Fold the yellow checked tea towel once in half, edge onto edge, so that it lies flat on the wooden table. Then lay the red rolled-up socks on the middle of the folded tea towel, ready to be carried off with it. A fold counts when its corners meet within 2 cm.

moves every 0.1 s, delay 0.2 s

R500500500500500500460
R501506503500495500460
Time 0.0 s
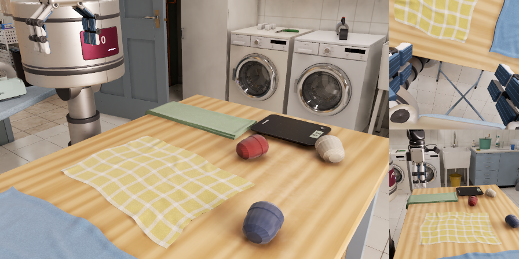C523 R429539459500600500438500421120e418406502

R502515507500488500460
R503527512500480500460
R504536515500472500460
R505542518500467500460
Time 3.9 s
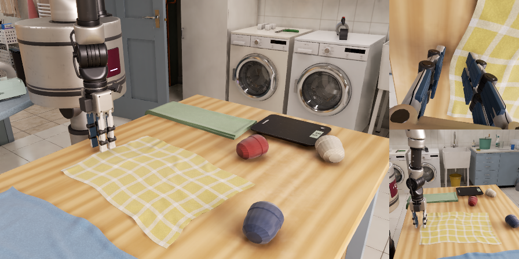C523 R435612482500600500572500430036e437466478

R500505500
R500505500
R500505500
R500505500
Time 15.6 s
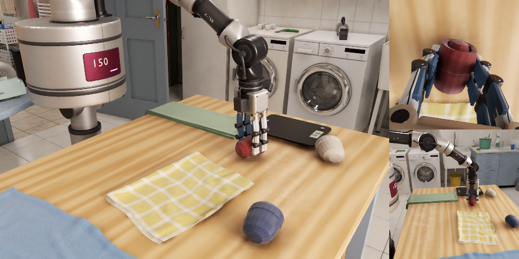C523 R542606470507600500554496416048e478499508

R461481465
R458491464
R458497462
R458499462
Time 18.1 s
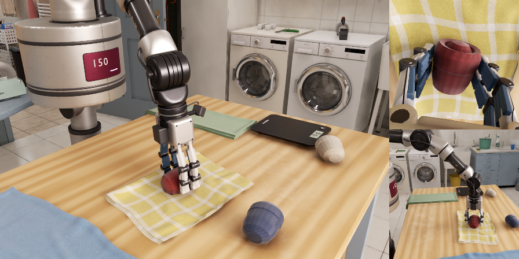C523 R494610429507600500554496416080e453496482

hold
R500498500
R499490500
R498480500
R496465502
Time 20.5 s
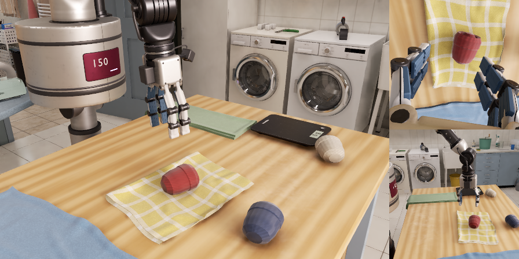C523 R488578435507600500554496416080e449461487

done
